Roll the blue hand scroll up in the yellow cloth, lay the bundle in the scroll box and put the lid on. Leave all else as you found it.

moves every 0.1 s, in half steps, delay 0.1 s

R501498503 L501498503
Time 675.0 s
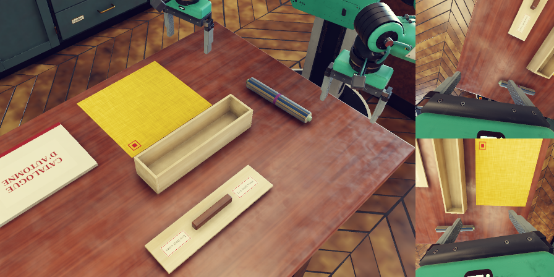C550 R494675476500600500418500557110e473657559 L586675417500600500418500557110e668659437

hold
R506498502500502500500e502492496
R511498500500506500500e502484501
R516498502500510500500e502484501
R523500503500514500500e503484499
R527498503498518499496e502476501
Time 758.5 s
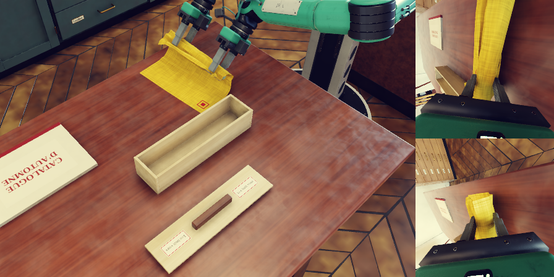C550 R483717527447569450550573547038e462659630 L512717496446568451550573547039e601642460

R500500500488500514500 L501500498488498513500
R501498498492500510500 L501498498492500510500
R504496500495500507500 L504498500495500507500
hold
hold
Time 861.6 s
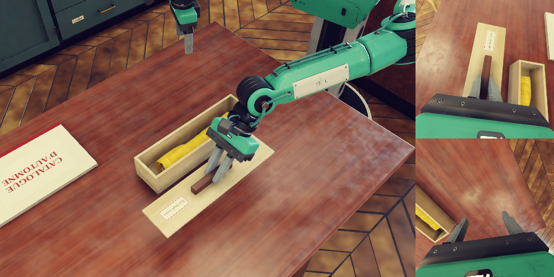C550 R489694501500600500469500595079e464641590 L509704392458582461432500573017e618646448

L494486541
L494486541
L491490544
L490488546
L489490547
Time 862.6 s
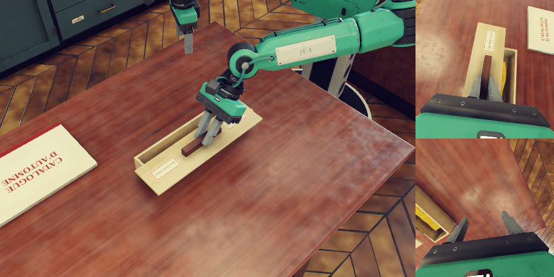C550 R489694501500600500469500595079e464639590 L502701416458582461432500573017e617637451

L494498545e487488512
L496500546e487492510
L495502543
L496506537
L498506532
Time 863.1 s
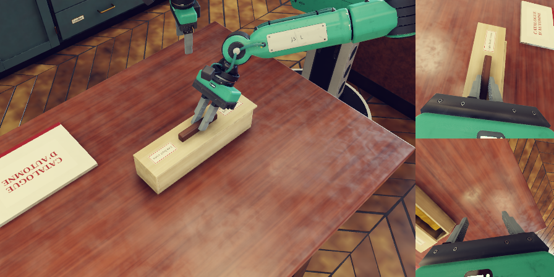C550 R489694501500600500469500595079e464640590 L500702428458582461432500573017e614634454

L499506523
L499510517
L502514512
L502510505
L501504503
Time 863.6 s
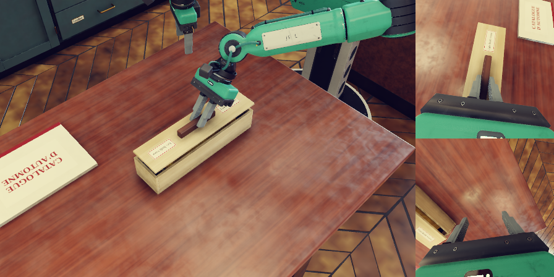C550 R489694501500600500469500595079e464640590 L499706432458582461432500573017e613635454

hold
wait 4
L503496499
hold
hold
hold
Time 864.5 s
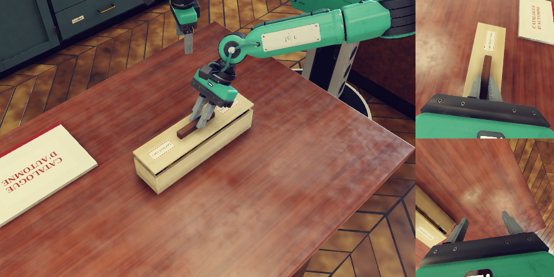C550 R489694501500600500469500595079e464640590 L499706432458582461432500573017e612635455

hold
L504498502
L504500502
L502502501
L502502501
L504502502
L504504502
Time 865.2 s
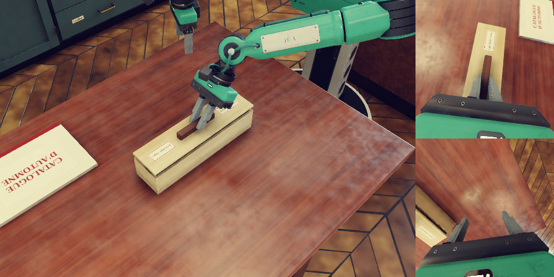C550 R489694501500600500469500595079e464640590 L499707432458582461432500573017e612636454

L504504502
L504504502
L502504501
L502504501
L502502501
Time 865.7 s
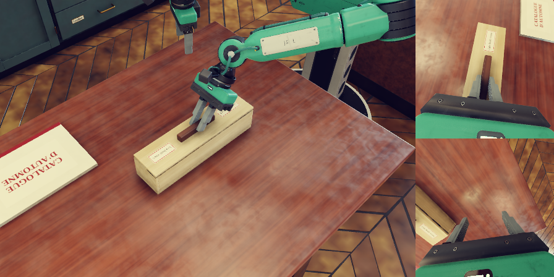C550 R489694501500600500469500595079e464640590 L499710432458582461432500573017e612637454

L504502502
hold
L504500502
hold
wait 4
L502500501e492502503
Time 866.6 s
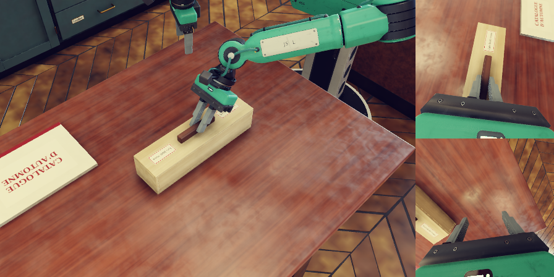C550 R489694501500600500469500595079e464640590 L499710432458582461432500573017e612638454

L502502501
L502504501
L502506501
L501508498
L501510498
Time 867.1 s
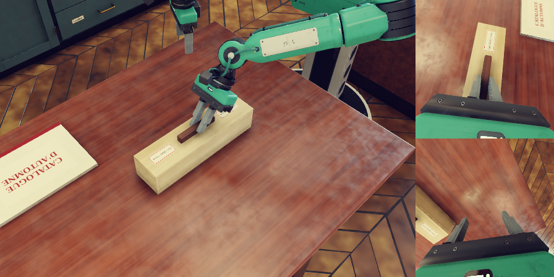C550 R490694501500600500469500595079e464640590 L499710432458582461432500573017e612637454

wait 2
L503506499
L502504501500500500514
L504502502500500500509
L504498502500500500512
hold
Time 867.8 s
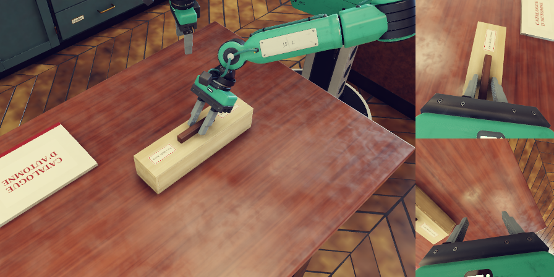C550 R489694501500600501469500595079e464640590 L499711432458582461432500573030e612637454

L504494502
hold
L502496501500500500508
hold
L502496501500500500503
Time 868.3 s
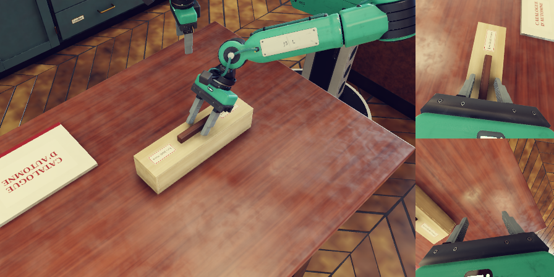C550 R489694501500600500469500595079e464640590 L499710432458582461432500573046e612637454

L506492502
L507488505500500500506
L510478508
L513470512503500499510
L519462512
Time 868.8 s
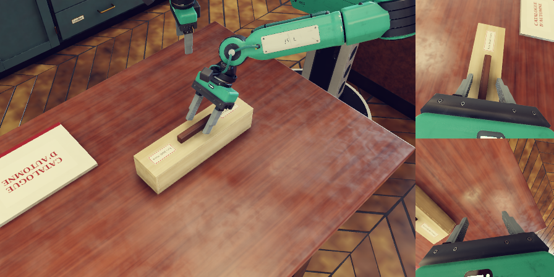C550 R489694501500600500469500595079e464640590 L501706434458582461432500573065e614634454

L524460514501500498507e517472501
L530460517503498497500e520470499
L535460514506498496507e523476497
L542462509507498494500
L547462506507498494506
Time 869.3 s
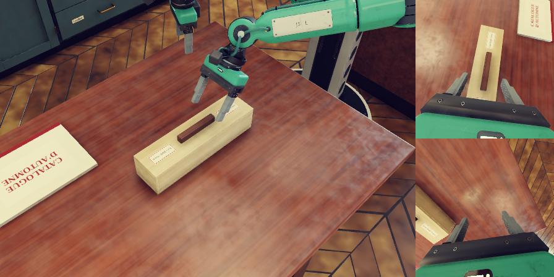C550 R489694501500600500469500595079e464640590 L509696437462585464431499572079e621626453

L552464504507498494500
L556470501507498494506
L556472501509498495500
L555476503509498495500e540486493
L555482503508498492500
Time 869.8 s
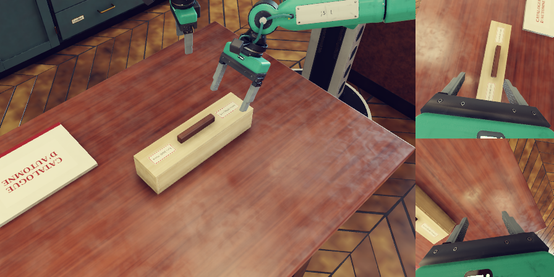C550 R489694501500600500469500595079e464640590 L524688438467589469429498571091e634621451

L555484503508498492505
L557486504508498492500
L558486502508498492500
L556488501507498494500
L553492502507498494504e535494495
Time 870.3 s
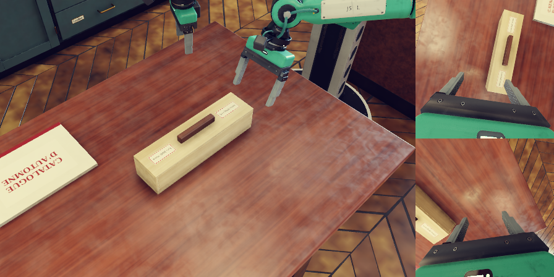C550 R489694501500600500469500595079e464640590 L537684439473593474428498569096e646619448

L547494502507498494500
L539494501506498496500
L528498501
L519500501502500496500
hold
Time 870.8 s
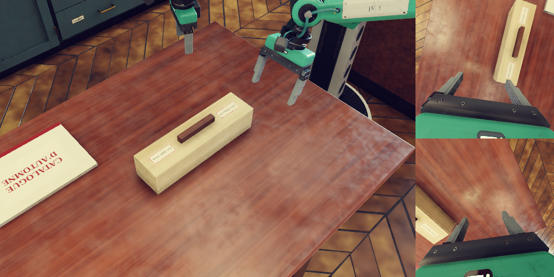C550 R490694501500600500469500595079e464639590 L547683439476595478427497568100e653618448

L504498502
hold
hold
hold
hold
